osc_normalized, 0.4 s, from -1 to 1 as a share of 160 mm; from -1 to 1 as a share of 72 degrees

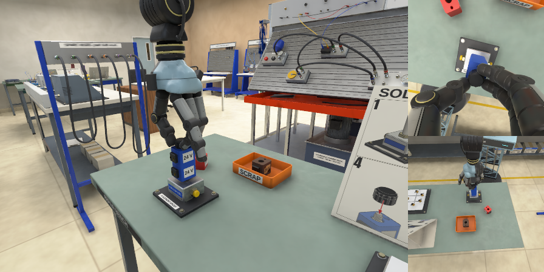R 689 -6 961, 0 0 -100, 50 -87 0, 18, tips 0 -22 175, 30 10 177, 0 19 178, -30 95 176. Camera 574 -483 1135, 34 88 -33, 93 -37 -4

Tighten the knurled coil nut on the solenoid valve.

[0.000, 0.000, 0.000, 0.000, 0.000, 0.000, 0.72, 0.000, -0.038, 0.013, 0.000, 0.035, 0.008, 0.000, 0.039, 0.007, 0.000, 0.000, 0.000]
